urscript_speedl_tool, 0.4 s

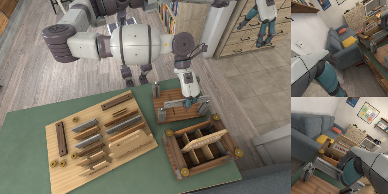R 149 578 309, 4 100 -5, 13 -5 -99, 2, tips 21 46 152, 33 68 155, 7 69 154. L 477 477 605, 1 100 0, -34 0 94, 119, tips 21 14 152, 30 -130 154, 6 -130 154. Camera 1523, -6 86 50, 100 7 0

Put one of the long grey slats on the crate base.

speedl(in_tool([-0.002, -0.005, 0.070, 0.00, 0.00, 0.00]), a=5) # right
rq_move(255) # right
set_thumb([0.000, 0.000, 0.000]) # right
set_index([0.000, 0.000, 0.000]) # right
set_middle([0.000, 0.000, 0.000]) # right
speedl(in_tool([0.000, 0.000, 0.000, 0.00, 0.00, 0.00]), a=5) # left
rq_move(0) # left
set_thumb([0.000, 0.000, 0.000]) # left
set_index([0.000, 0.000, 0.000]) # left
set_middle([0.000, 0.000, 0.000]) # left
